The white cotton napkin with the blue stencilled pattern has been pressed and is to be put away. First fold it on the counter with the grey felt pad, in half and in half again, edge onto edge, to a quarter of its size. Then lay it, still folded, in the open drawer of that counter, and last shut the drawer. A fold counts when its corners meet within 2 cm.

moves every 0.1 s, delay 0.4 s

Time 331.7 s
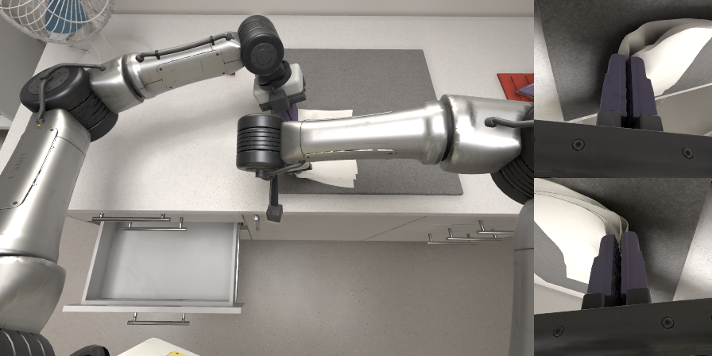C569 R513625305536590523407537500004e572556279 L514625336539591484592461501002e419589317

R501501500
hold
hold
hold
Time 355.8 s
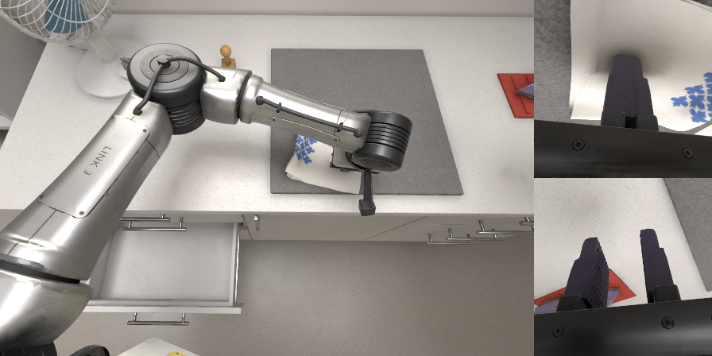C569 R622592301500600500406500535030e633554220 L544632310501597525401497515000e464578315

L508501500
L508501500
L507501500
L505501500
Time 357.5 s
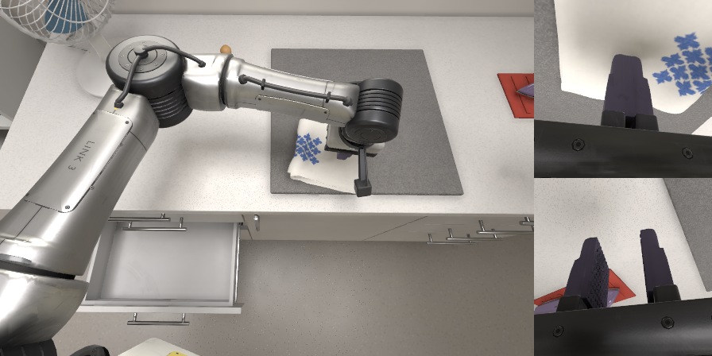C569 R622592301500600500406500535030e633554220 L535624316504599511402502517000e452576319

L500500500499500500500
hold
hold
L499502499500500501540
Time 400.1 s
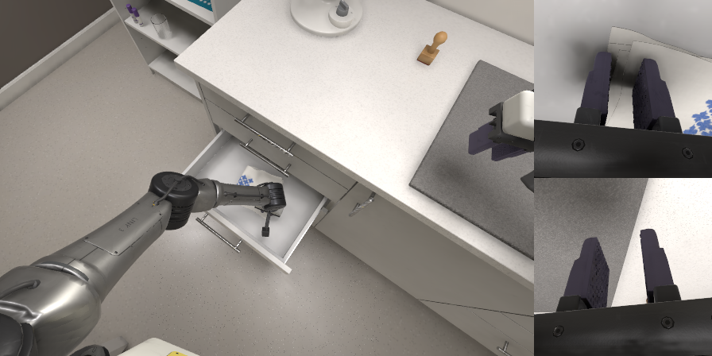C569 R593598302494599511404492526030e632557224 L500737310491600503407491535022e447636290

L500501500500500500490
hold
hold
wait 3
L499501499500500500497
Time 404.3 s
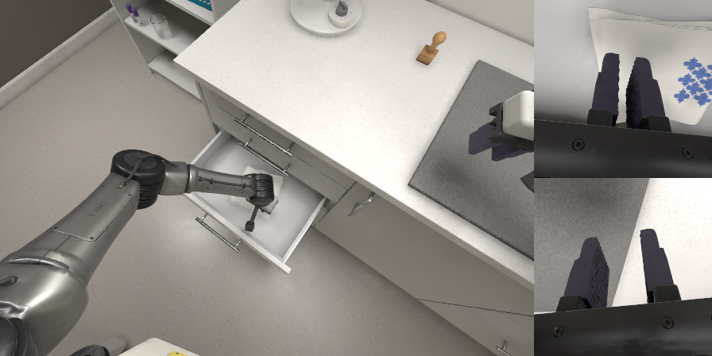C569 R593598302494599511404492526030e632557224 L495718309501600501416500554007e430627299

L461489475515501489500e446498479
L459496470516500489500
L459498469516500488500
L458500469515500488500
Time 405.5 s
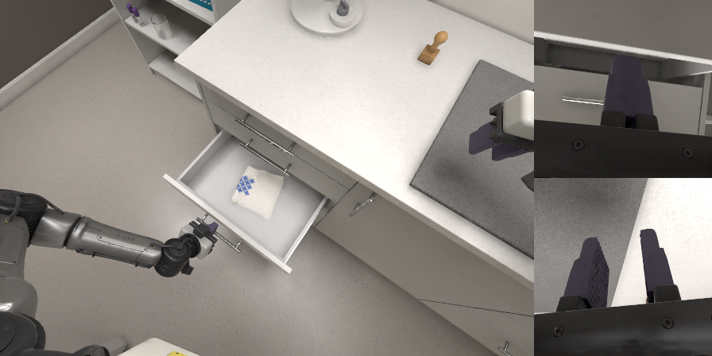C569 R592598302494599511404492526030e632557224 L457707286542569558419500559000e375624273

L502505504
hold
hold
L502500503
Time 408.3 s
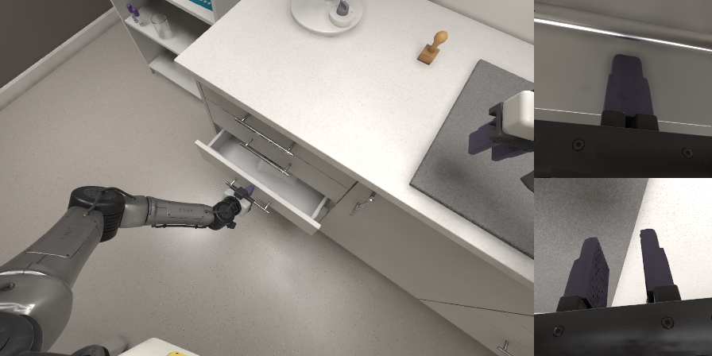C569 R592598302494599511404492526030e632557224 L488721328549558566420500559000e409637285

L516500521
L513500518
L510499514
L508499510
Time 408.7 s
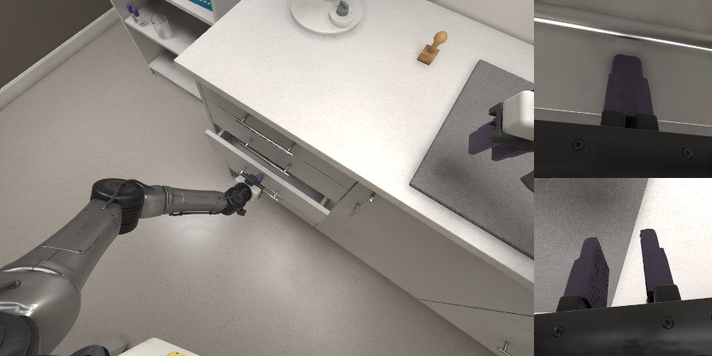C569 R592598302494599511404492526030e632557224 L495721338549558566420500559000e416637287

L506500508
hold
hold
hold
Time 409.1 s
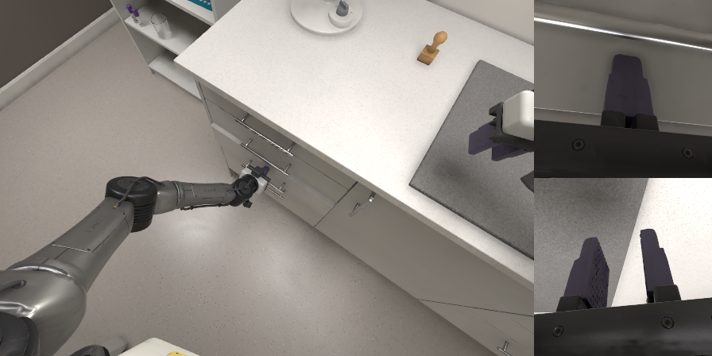C569 R593598302494599511404492526030e632557224 L500721344549557566420500559000e424637289

hold
L489497485500500500540e482496501
L478493470500500500540e464494500
L470489462499500501540
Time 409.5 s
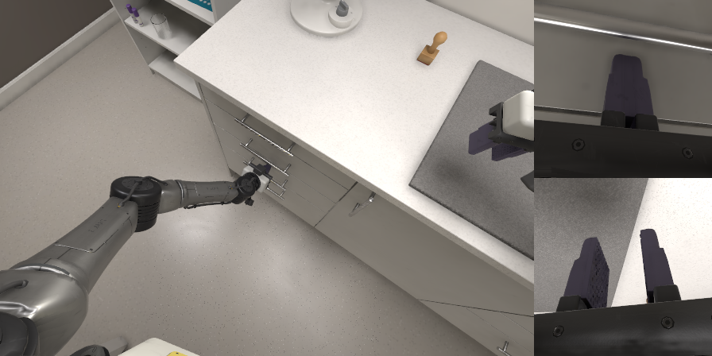C569 R593598302494599511404492526030e632557224 L501721346549557566420500559000e426637289

L471486463498500502540
L475480466495500503540
L479475469493500505540e466476508
L479471471492500506540e470472512
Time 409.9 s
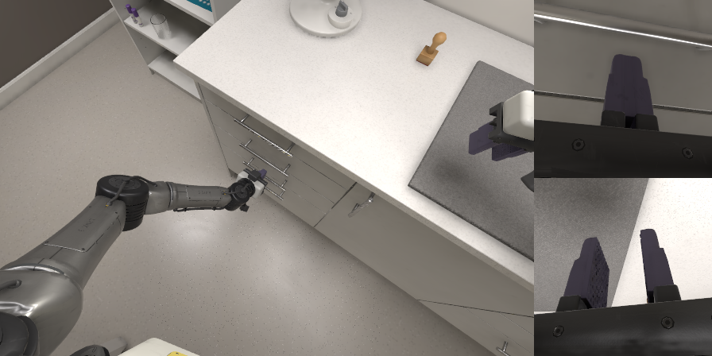C569 R593598302494599511404492526030e632557224 L495719338548558566419500559000e419636289

L479472472492500506540e473473510
L486483481494500504533e483483505
L495493492e493493502
hold
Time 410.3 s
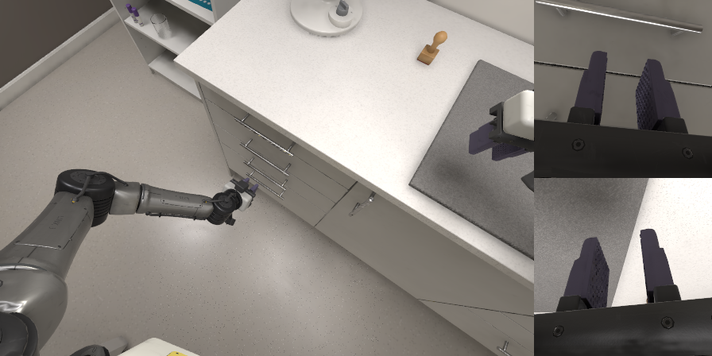C569 R593598302494599511404492526030e632557224 L485710324545565561419500559033e403630290

hold
hold
hold
hold
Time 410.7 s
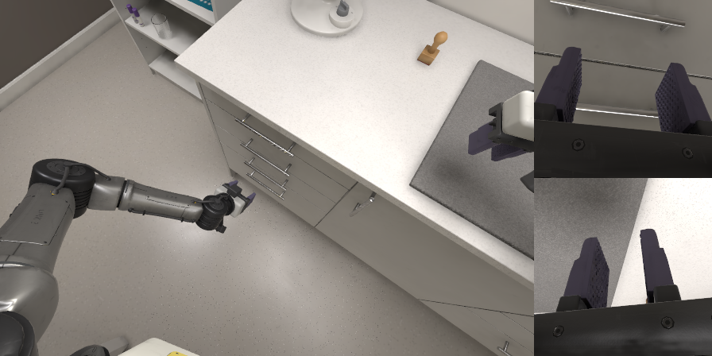C569 R593598302494599511404492526030e632557224 L480704318542571557419500559069e396622292

hold
hold
hold
hold
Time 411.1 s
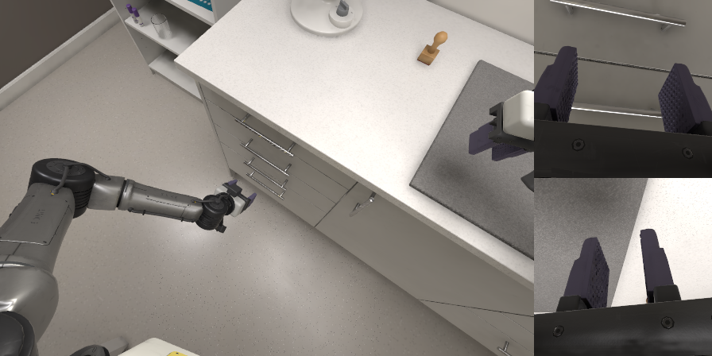C569 R593598302494599511404492526030e632557224 L480704318542571557419500559070e396622292

hold
hold
hold
hold
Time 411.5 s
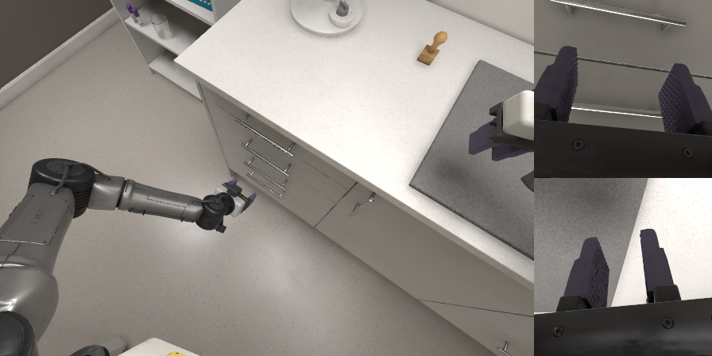C569 R593598302494599511404492526030e632557224 L480704318542571557419500559070e396622292

hold
hold
hold
hold
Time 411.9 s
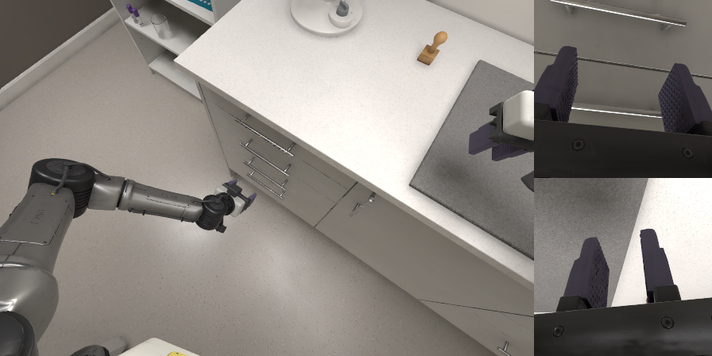C569 R593598302494599511404492526030e632557224 L480704318542571557419500559070e396622292

done
